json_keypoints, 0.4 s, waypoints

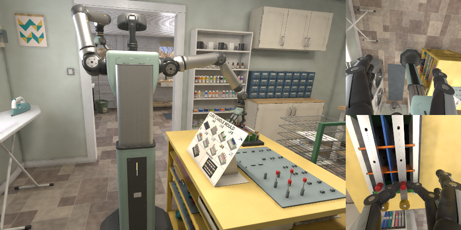R 94 -811 940, 1 2 -100, 1 100 2, 10, tips 0 -15 145, 23 77 145, 0 13 147, -23 78 145. L 504 223 1437, 0 0 -100, 0 -100 0, 126, tips 0 76 145, 23 -74 147, 0 -74 147, -23 -74 147. Base. Camera -1290 63 1432, 94 -23 -26, -23 -97 3
{"right": {"points": [93.4, -814.0, 1060.1, 94.0, -826.5, 939.8, 94.1, -796.2, 940.5], "thumb": [0.0, -15.2, 144.6], "index": [23.0, 77.2, 145.1], "middle": [0.0, 12.8, 147.0], "ring": [-23.0, 78.5, 145.2]}, "left": {"points": [504.1, 222.8, 1556.6, 504.1, 149.9, 1436.5, 504.1, 296.0, 1436.7], "thumb": [0.0, 75.7, 144.9], "index": [23.0, -74.1, 146.5], "middle": [0.0, -74.1, 146.5], "ring": [-23.0, -74.1, 146.5]}, "base": [0.0, 0.0, 0.000]}

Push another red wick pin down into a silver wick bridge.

{"right": {"points": [93.3, -814.0, 1059.9, 93.9, -828.8, 939.5, 94.1, -793.9, 940.3], "thumb": [0.0, -19.1, 144.7], "index": [23.0, 78.3, 144.6], "middle": [0.0, 16.7, 146.9], "ring": [-23.0, 79.4, 144.7]}, "left": {"points": [504.3, 222.6, 1556.6, 504.2, 149.8, 1436.4, 504.2, 295.9, 1436.7]}, "base": [0.2, -0.1, 0.000]}
